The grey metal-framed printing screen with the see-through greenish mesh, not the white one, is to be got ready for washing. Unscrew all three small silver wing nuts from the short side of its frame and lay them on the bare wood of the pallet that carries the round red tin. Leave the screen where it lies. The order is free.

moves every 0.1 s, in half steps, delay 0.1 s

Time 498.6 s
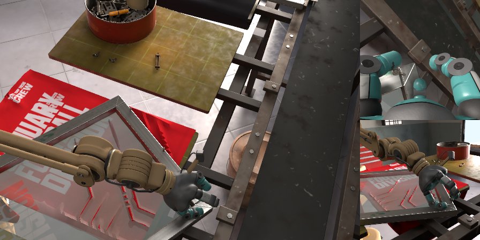C554 R527734358580559493498491400046t500460619i524514620m472516617e379681382

R501512504501486499500
R500512503503474500500t500501501
R499512501503468500500
R500510500501466499500m495503502
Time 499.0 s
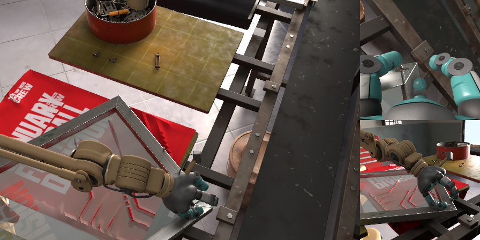C554 R526734359580560502509491401044t500460620i524514620m474515616e379681381

R500510500501466499500m495503502
R500510500501466499500
R500508500503466497500t500500499
R500508497503468497500t500500498
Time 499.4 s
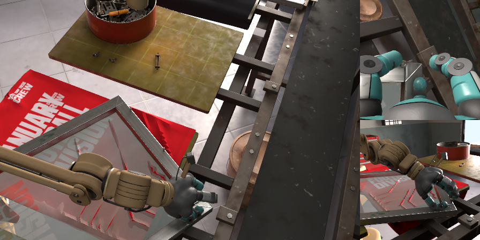C554 R525734359577560522534491406043t500460620i524514620m476514615e380687375

R501506499503478497500t500500497
Rt500501497
R503500500501500499500
R503494500503506500500t500501501
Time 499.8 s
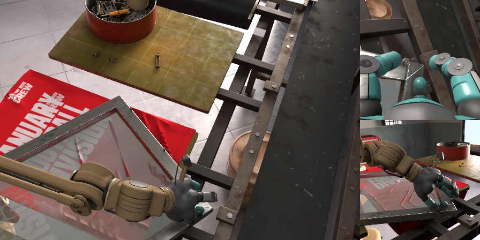C554 R525734359575560529542491410043t500460617i524514620m475514615e381691374

R496494501503518506500m493504502
R487498502503528508500t500500502
R482500505503532511500
R483502503503532511500
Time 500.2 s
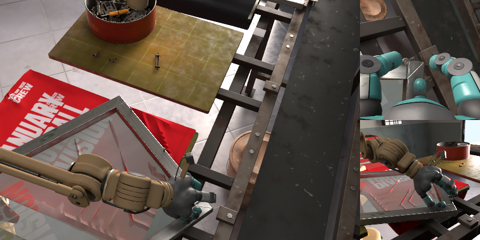C554 R523733359576563517526495404046t500460619i524514620m472516616e378682377

R490508502503520508500
R496512501
R500512500
hold
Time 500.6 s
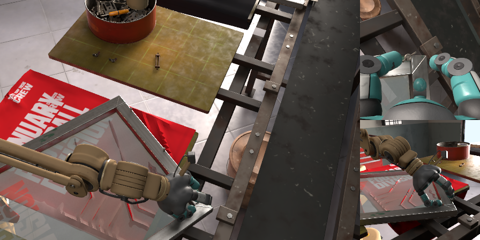C554 R522734359574566511517496402043t500460619i524514620m475515615e378679379

hold
R501500504m493504502
R503494503
R506494500
R508494497
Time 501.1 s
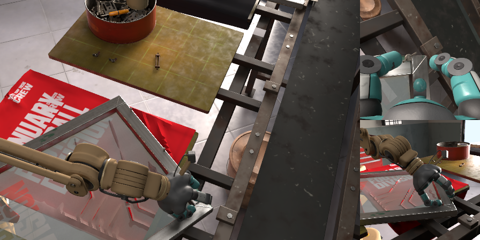C554 R522733360574566511517496402046t500460619i524514620m471517616e378679379

hold
hold
Rm498501500
Rm497502500
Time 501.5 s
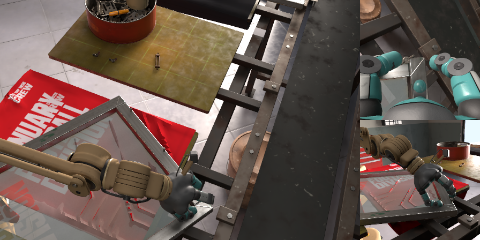C554 R523733359574566511517497402048t500460619i524514620m469518616e378681378

hold
hold
Rm506496501
hold
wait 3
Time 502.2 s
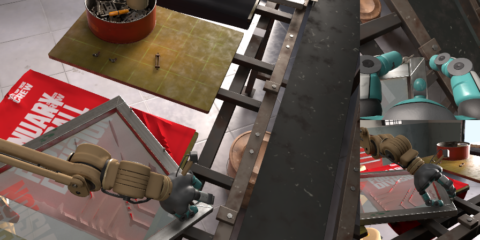C554 R523733359574566511517497402045t500460619i524514620m473516617e378681378

hold
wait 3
R499504499
R500510500
R500510500
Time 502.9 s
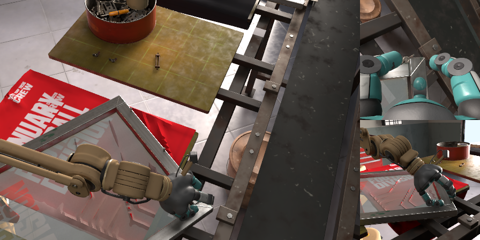C554 R523734359575566511517497402044t500460619i524514620m475515617e378681378

R500508500
hold
R501504501500500500500
hold
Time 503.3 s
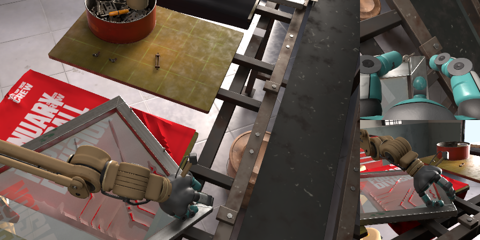C554 R523735359574566511517497402042t500460619i524514620m477513616e378681378

R501504501t500499501
Rt500508501
Rt500511503
Rt500511503
Rt500511502
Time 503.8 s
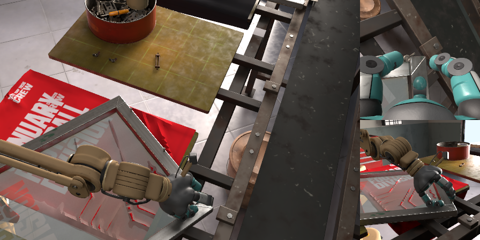C554 R523735359574566511518496402038t500465622i524514620m477513616e378681378

R503504500t500511501
Rt500511500
Rt500511499
Rt500512497
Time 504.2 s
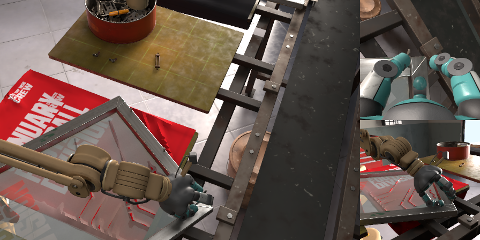C554 R523735359574566511518496402032t500475625i524514620m477513616e378681378

Rt500519492
Rt500526484
Rt500520489
Rt500504496
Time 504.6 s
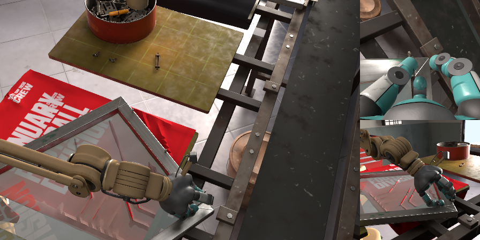C554 R523735359574566511518496402019t500494617i524514620m478513615e378681378

Rt500492503
R501502499t500489505m497502502
R501490499t500492504
R501480499t500493504
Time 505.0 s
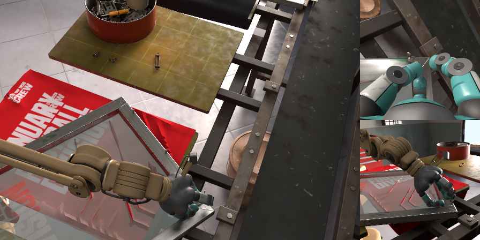C554 R523735359574566511517497402021t500490617i524514620m478513615e378681378

R500484500t500497502
hold
hold
Rt500495501
Rt500489501
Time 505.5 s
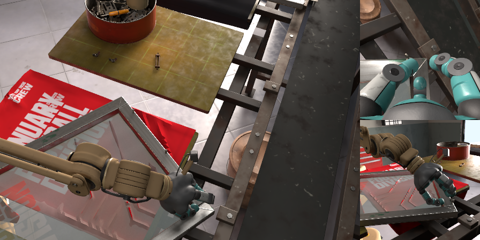C554 R523732359574566511517497402026t500486620i524514620m475514617e378680378

Rt500489501
Rt500489500
Rt500489498
Rt500488498
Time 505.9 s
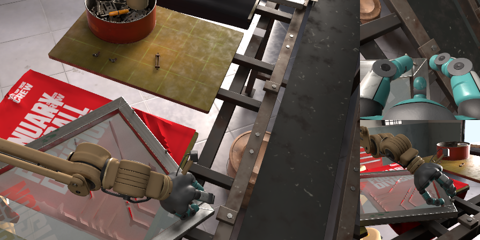C554 R523732359574566511517497402034t500474621i524514620m475514617e378680378

Rt500487499
hold
hold
hold
